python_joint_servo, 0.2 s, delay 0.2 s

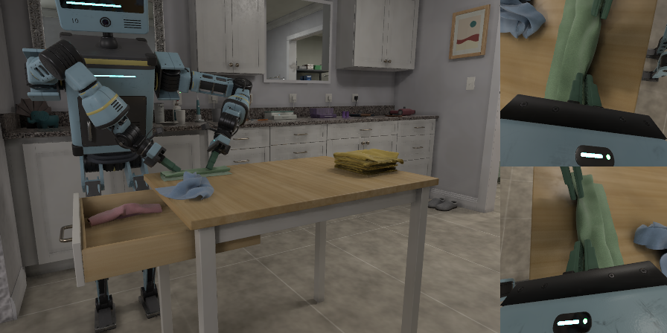R joints 125 -12 -142 99 159 27 110, 416 168 781, 23 74 -63, 94 0 35, 6. L joints 80 79 -85 117 90 -32 112, 420 296 781, 29 -53 -80, -94 0 -34, 6. Torso joints 407. Base. Camera 1630 -150 1017, -87 45 -18, 46 89 -1
right.servo_j([2.179, -0.201, -2.487, 1.719, 2.780, 0.468, 1.919])
right.gripper.move(0.006)
left.servo_j([1.389, 1.377, -1.490, 2.044, 1.563, -0.551, 1.958])
left.gripper.move(0.006)
torso.move(0.407)
base.move(0.000, 0.000, 0.000)

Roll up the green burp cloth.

right.servo_j([2.175, -0.199, -2.487, 1.712, 2.777, 0.460, 1.919])
right.gripper.move(0.004)
left.servo_j([1.390, 1.372, -1.488, 2.036, 1.569, -0.555, 1.953])
left.gripper.move(0.004)
